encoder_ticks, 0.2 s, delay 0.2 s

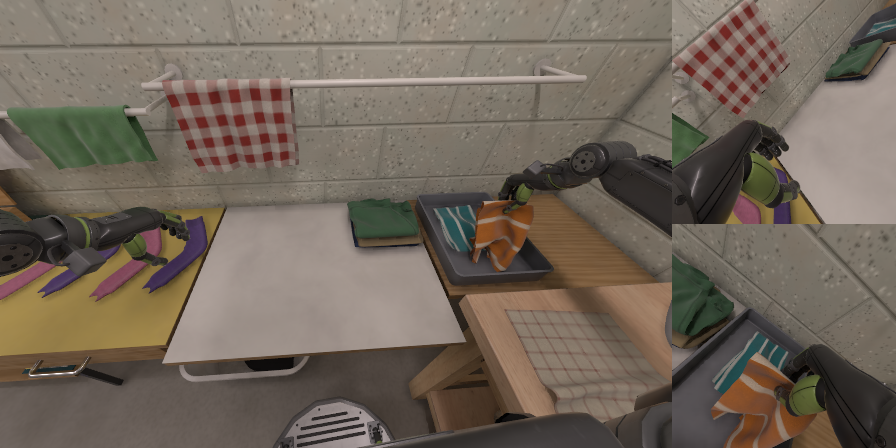R joints 83 79 -82 77 87 -58 3, 506 -547 169, -6 1 -100, 99 -8 -6, 0, tips 17 43 122, 21 58 126, 4 57 125, -12 52 122, -28 54 109. L joints 65 85 -62 124 78 -46 15, 449 288 213, 19 -9 -98, -87 45 -21, 46, tips 14 -17 124, 21 -77 125, 4 -77 126, -13 -78 122, -28 -80 109. Torso joints 434. Base. Head -8 45. Camera 102 -12 586, 70 -10 -71, -14 -99 0
2992,2945,1119,2926,3037,1390,2086,0,17,43,122,21,58,126,4,57,125,-12,52,122,-28,54,109,2793,3010,1342,3456,2937,1520,2222,46,14,-17,124,21,-77,125,4,-77,126,-13,-78,122,-28,-80,109,434,0,0,2048,1957,2560

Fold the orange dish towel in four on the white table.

2917,2881,1111,2837,3048,1551,2056,0,18,59,115,20,45,121,5,51,122,-12,51,122,-28,53,109,2793,3011,1342,3457,2937,1521,2223,46,15,-17,124,21,-77,125,4,-77,126,-13,-77,122,-28,-80,109,434,0,0,2048,1955,2561
